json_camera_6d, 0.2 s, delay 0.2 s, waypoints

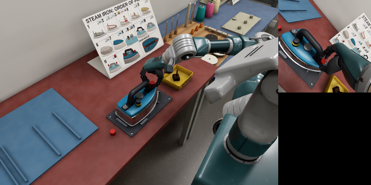R 53 -42 874, 0 69 73, -91 -30 29, 27, tips 15 26 124, 24 68 125, 6 68 125, -10 40 66, -22 39 60. Base. Camera 707, 0 -69 -72
{"arm": {"position": [0.053, -0.042, 0.874], "rotation": [-0.415, 0.661, -0.624, -0.910, -0.301, 0.286], "gripper": 0.027, "thumb": [0.015, 0.026, 0.124], "index": [0.024, 0.068, 0.125], "middle": [0.006, 0.068, 0.125], "ring": [-0.010, 0.040, 0.066], "little": [-0.022, 0.039, 0.060]}, "base": [0.000, 0.000, 0.000]}

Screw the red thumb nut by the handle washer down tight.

{"arm": {"position": [0.054, -0.042, 0.874], "rotation": [-0.419, 0.659, -0.625, -0.908, -0.307, 0.285], "gripper": 0.018, "thumb": [0.015, 0.027, 0.124], "index": [0.024, 0.061, 0.125], "middle": [0.006, 0.059, 0.125], "ring": [-0.010, 0.040, 0.065], "little": [-0.021, 0.039, 0.060]}, "base": [0.000, 0.000, 0.000]}
